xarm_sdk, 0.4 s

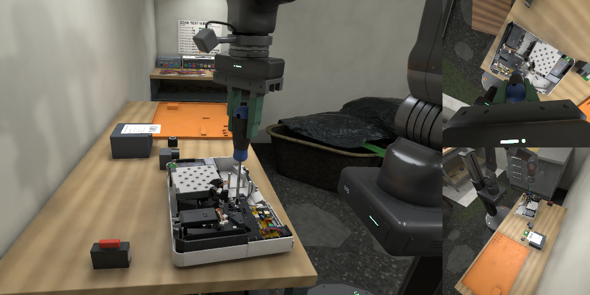R 495 80 220, -1 -1 -100, 68 -73 0, 32. Camera 566 523 379, -7 -91 -41, -100 6 5
arm.set_servo_cartesian([495.5, 80.5, 219.6, -179.9, 0.6, 42.7])
arm.set_gripper_position(249)

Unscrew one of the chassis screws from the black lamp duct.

arm.set_servo_cartesian([495.2, 80.5, 218.4, -180.4, 0.7, -7.4])
arm.set_gripper_position(177)
